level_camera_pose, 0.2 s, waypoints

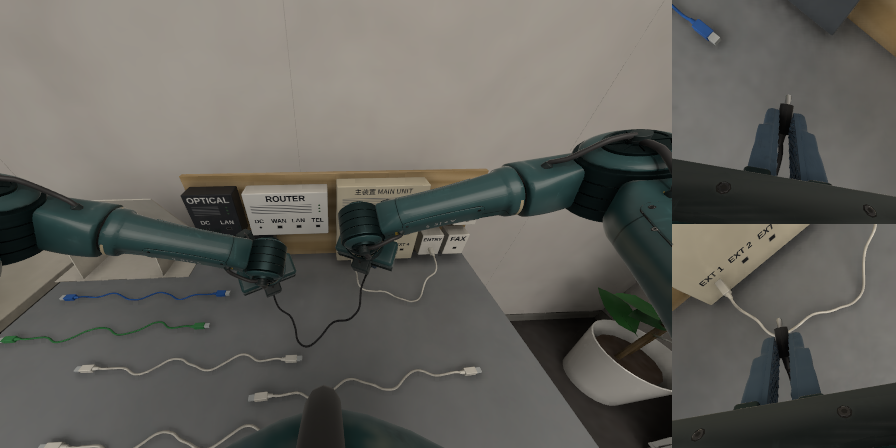R 81 384 368, 21 86 47, 91 0 -41, 11. L -170 451 363, -26 85 46, 88 0 48, 11. Base. Camera 1335, 0 60 80, 100 0 0
R520596342521586547591500459011 L458613341474585546588500548011 B500500500

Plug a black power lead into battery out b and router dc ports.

R516593347514586550596500474000 L462612346482585550594500534000
